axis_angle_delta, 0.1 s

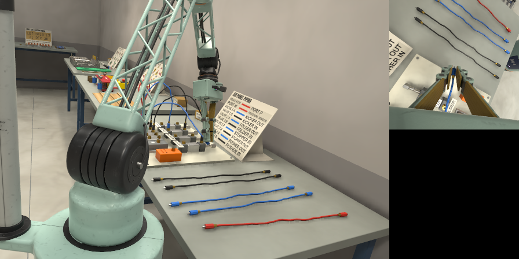R 647 -254 131, -34 -14 -93, -75 64 18, 13. Base. Camera -617 -176 534, 96 -1 -29, 3 -99 13

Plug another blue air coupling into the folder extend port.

position: 1.1 1.1 2.6; rotation: 0.90 -0.28 0.33 15.6; gripper: 0.0
base: 0.0 0.0 0.0
